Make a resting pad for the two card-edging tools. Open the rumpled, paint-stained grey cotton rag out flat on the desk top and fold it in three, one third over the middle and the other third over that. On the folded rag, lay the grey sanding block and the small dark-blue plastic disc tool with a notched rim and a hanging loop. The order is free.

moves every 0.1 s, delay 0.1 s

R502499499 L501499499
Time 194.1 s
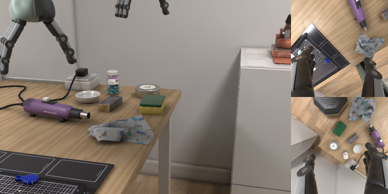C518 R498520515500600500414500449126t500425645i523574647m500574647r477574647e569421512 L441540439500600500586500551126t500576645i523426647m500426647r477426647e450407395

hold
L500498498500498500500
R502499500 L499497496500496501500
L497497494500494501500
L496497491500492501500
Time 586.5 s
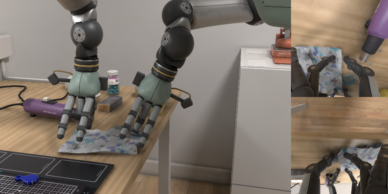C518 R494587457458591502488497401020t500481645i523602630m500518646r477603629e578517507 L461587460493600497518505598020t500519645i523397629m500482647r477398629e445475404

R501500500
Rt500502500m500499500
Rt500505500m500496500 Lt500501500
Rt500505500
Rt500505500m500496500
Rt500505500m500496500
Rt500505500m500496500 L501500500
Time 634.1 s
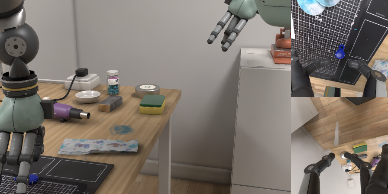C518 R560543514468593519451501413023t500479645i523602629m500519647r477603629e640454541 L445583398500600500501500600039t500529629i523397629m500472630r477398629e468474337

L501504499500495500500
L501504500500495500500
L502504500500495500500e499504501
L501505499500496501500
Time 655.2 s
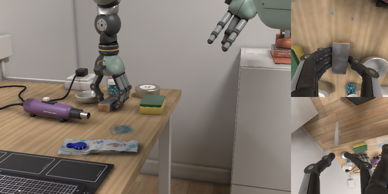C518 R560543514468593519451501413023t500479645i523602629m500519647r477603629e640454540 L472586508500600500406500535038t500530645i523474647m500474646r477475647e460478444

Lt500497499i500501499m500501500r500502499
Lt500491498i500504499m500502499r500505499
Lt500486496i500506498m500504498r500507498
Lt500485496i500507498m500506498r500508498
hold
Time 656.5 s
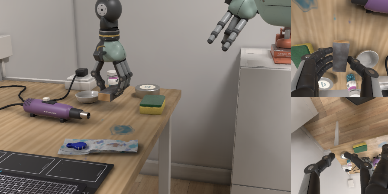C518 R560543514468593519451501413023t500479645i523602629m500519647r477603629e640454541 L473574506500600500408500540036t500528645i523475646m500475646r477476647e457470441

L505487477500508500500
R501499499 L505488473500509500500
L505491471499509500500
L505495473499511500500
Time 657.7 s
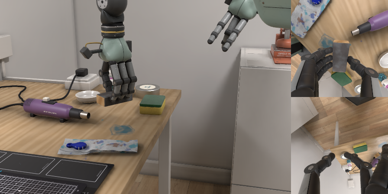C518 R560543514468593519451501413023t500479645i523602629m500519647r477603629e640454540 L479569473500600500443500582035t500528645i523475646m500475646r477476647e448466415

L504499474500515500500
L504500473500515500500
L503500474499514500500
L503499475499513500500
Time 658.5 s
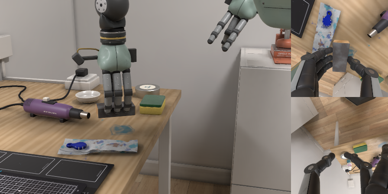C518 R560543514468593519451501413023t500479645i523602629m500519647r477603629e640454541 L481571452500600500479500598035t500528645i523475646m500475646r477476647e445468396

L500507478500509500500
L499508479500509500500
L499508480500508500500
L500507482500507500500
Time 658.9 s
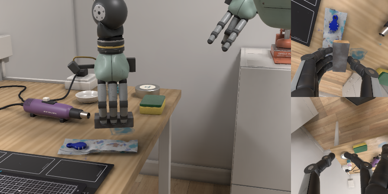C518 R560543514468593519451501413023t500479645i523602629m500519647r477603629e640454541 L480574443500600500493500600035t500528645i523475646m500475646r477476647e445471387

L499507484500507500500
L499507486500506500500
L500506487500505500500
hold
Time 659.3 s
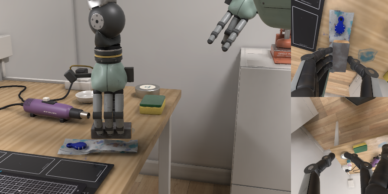C518 R560543514468593519451501413023t500479645i523602629m500519647r477603629e640454541 L480578436500600500502500600035t500528645i523475646m500475646r477476647e446473380

L501500497500501500500
hold
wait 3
L501498500
hold
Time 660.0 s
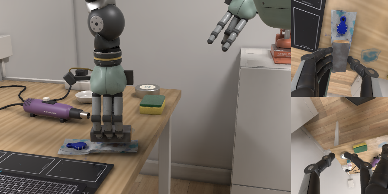C518 R560543514468593519451501413023t500479645i523602629m500519647r477603629e640454541 L480578436500600500503500600035t500528645i523475646m500475646r477476647e447474379

hold
L501499500
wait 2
L502500500
L502502500500501501500
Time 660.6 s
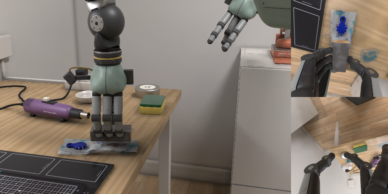C518 R560543514468593519451501413023t500479645i523602629m500519647r477603629e640454541 L480578436500600500503500600035t500528645i523475646m500475646r477476647e447474379

L502504499
L502505499
L502505500
L501504500e500506501
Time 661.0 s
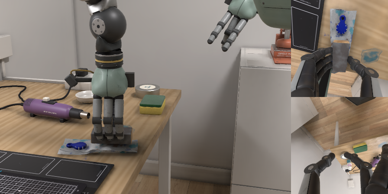C518 R560543514468593519451501413023t500479645i523602629m500519647r477603629e640454541 L480580436500600500504500600035t500528645i523475646m500475646r477476647e446474381

L501503500e499507498
L501503499e500506499
L501502500
L501502499
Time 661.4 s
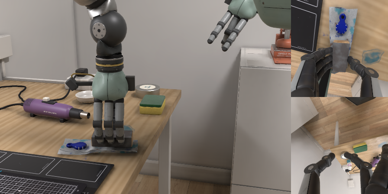C518 R560543514468593519451501413023t500479645i523602629m500519647r477603629e640454541 L480582436500600500504500600035t500528645i523475646m500475646r477476647e446477381

L501501500
L501501499
L501501499
L501501500
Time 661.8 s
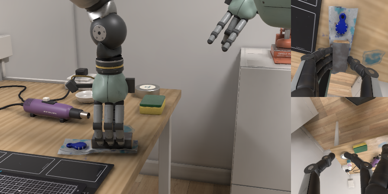C518 R560543514468593519451501413023t500479645i523602629m500519647r477603629e640454541 L480583436500600500504500600035t500528645i523475646m500475646r477476647e446477381

L501501500
L501501499
L501501499
L501501499
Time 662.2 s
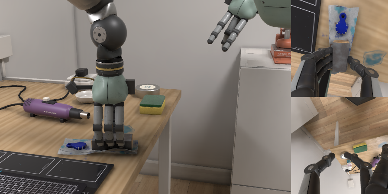C518 R560543514468593519451501413023t500479645i523602629m500519647r477603629e640454541 L480583436500600500504500600035t500528645i523475646m500475646r477476647e446477381

L501501500
L501502500
hold
L501498499
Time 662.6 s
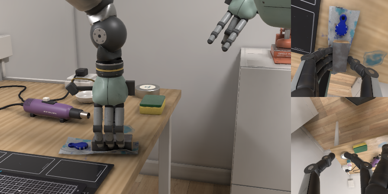C518 R560543514468593519451501413023t500479645i523602629m500519647r477603629e640454541 L480584436500600500504500600035t500528645i523475646m500475646r477476647e446477381

hold
hold
hold
hold
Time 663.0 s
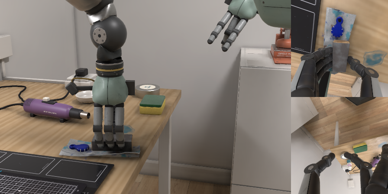C518 R560543514468593519451501413023t500479645i523602629m500519647r477603629e640454541 L480584436500600500504500600035t500528645i523475646m500475646r477476647e446477381

hold
L501498499
L501496499
L501494500
L501493500
L501493500
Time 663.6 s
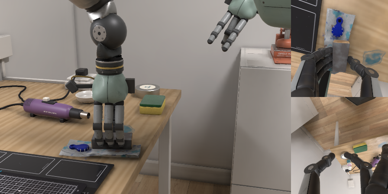C518 R560543514468593519451501413023t500479645i523602629m500519647r477603629e640454541 L480582436500600500504500600035t500528645i523475646m500475646r477476647e446477380

L501493499
L502494497500501500500
L502495495501502500500
L501496494501503500500
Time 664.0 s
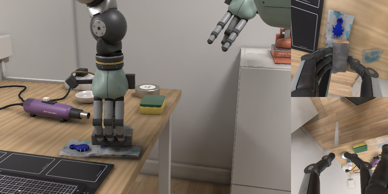C518 R560543514468593519451501413023t500479645i523602629m500519647r477603629e640454541 L481580435500600500505500600035t500528645i523475646m500475646r477476647e447476378

L502497493500504500500
L502498493500504500500
L502499493500504500500
L502500494500504500500
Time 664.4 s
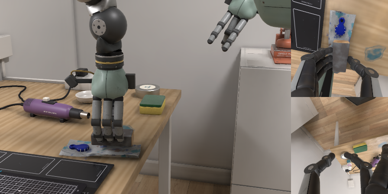C518 R560543514468593519451501413023t500479645i523602629m500519647r477603629e640454541 L481579433500600501510499599035t500528645i523475646m500475646r477476647e447476375

L502501495500504500500
hold
hold
hold
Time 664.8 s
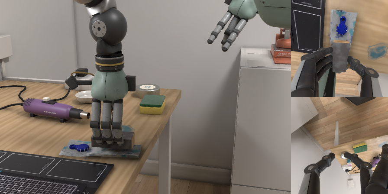C518 R560543514468593519451501413023t500479645i523602629m500519647r477603629e640454541 L481580431500600501515499599035t500528645i523475646m500475646r477476647e448477373

L501500501499499501500
L501502502499498501500
L501503501
L501503500500499500500
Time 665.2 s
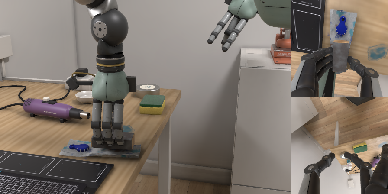C518 R560543514468593519451501413023t500479645i523602629m500519647r477603629e640454541 L481581432500600500513500599035t500528645i523475646m500475646r477476647e447477376

L501502500
L501502500
L501502500
L501502500
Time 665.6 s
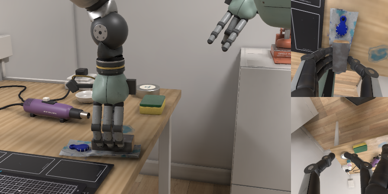C518 R560543514468593519451501413023t500479645i523602629m500519647r477603629e640454541 L481582432500600500512500599035t500528645i523475646m500475646r477476647e447477376

L501501499
L501501499
hold
hold
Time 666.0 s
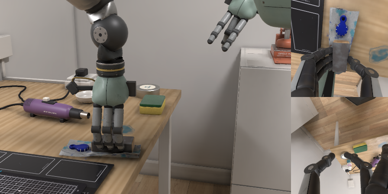C518 R560543514468593519451501413023t500479645i523602629m500519647r477603629e640454541 L481583432500600500512500599037t500529645i523475646m500475646r477476647e447478376

hold
Lt500493498i500503499m500503499r500504499
Lt500501500i500501500m500501500r500501500
Li500499500m500499500r500499500
hold
Lt500500499i500499500m500498500r500499500
Lt500501500i500499500r500499500
Lt500505500i500495500m500495500r500495500
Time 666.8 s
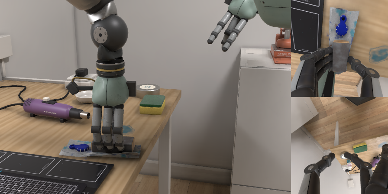C518 R560543514468593519451501413023t500479645i523602629m500519647r477603629e640454541 L481583432500600500512500599040t500531645i523473646m500473646r477474647e447478376

Lt500509500i500491500m500491500r500490500
Li500491500m500491500r500490500
Lt500505500
Lt500502500
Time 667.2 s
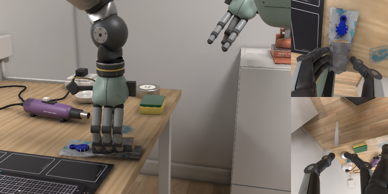C518 R560543514468593519451501413023t500479645i523602629m500519647r477603629e640454541 L481583432500600500512500599056t500538645i523465646m500465646r477464647e447478376

hold
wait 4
Rt500497500m500503500 L501496499t500503500i500496500m500496500r500496500
Rt500494500m500506500 L501493499t500507500i500493500m500493500r500493500
Rt500491500m500509500 L501491500t500510500i500490500m500490500r500490500
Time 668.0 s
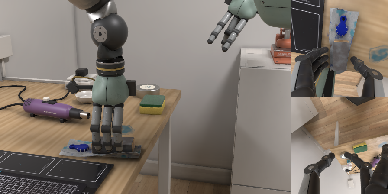C518 R560543514468593519451501413025t500478645i523602629m500521647r477603629e640454541 L481582432500600500512500599060t500540645i523462646m500462646r477462647e447478376

Rt500489500m500511500 L501490500t500512500i500489500m500489500r500489500
Rt500488500m500511500 L501489500t500512500i500488500m500488500r500489500
Rt500488500m500512500 L501488500t500512500i500488500m500488500r500489500
Rt500488500m500512500 L501487499t500511500i500489500m500489500r500489500
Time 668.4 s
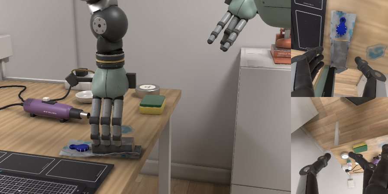C518 R560543514468593519451501413049t500466646i523602629m500533647r477603629e640454541 L481578432500600500512500599087t500552645i523448647m500448647r477449647e448477375

Rt500487499m500512499 L501487499t500513500i500489500m500489500r500488500
Rt500487499m500511499 L501488500i500489500m500490500r500488499
Rt500487500m500511500 L502489500t500511500i500492500m500492500r500489499
Rt500487500m500512500 L501491500t500511500i500491500m500493501r500490500
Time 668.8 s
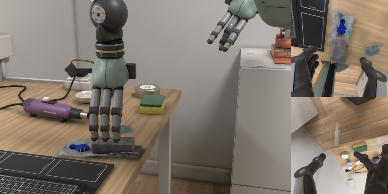C518 R560543514468593519451501413081t500450645i523602629m500549646r477603629e640454541 L481572432500600500512500599116t500567645i523433647m500433647r477432647e448475373

Rt500488500m500512500 L501493500m500494500r500494500
Rt500488500m500511500 Li500496500m500495500
Rt500488500m500511500 L501498499t500502500
Rt500488500m500511500
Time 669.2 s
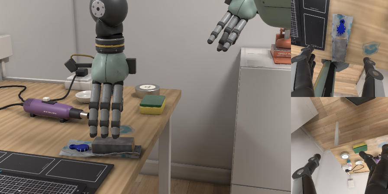C518 R560543514468593519451501413106t500438645i523602629m500562647r477603629e640454541 L481570432500600500512500599126t500575645i523426647m500426647r477426647e448475372

Rt500488500m500510500
hold
Rt500496499
R501497499 L501497500e499496503
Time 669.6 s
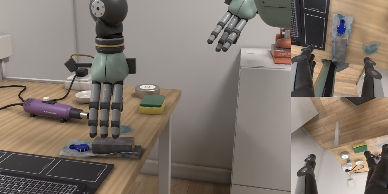C518 R560543514468593519451501413126t500425645i523602629m500574647r477603629e640454541 L481570432500600500512500599126t500576645i523426647m500426647r477426647e448475372

R501492499e500493500 L501492500e499490503
R501486500e500487500 L501485500e499485502
R501480500e501482500 L501479499e500481501
R501474500e502478499 L501475499e500479500
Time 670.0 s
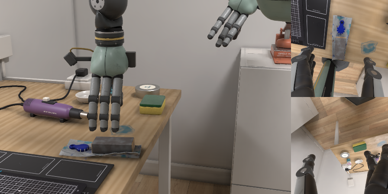C518 R560537514468593519451501413126t500424645i523602629m500574647r477603629e640448540 L481564432500600500512500599126t500576645i523426647m500426647r477426647e448469372

R502476499e501479499 L501476500e500481500
R502480499e500481500 L501479499e500481501
R501481499e500481501 L501480500e499480502
R501480500e500481500 L501480500e499479502
